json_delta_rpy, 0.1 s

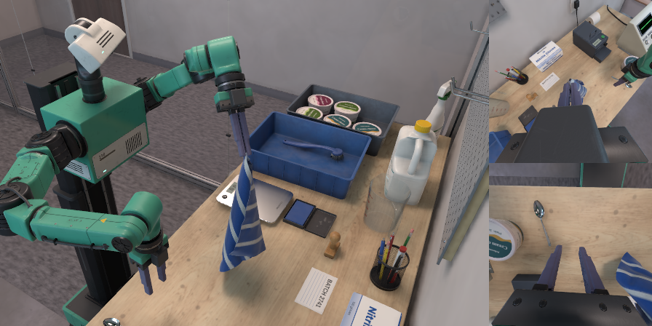R 490 -289 1017, 0 0 -100, 8 100 0, 34. L 589 -50 1288, 49 -42 -76, -65 -76 0, 2. Camera 936 -700 1807, -38 71 -60, 87 49 3

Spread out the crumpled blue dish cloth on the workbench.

{"right": {"position": {"x": -0.9, "y": -0.6, "z": 0.2}}, "left": {"position": {"x": 0.0, "y": -0.7, "z": 0.7}, "grip": 0.04}}
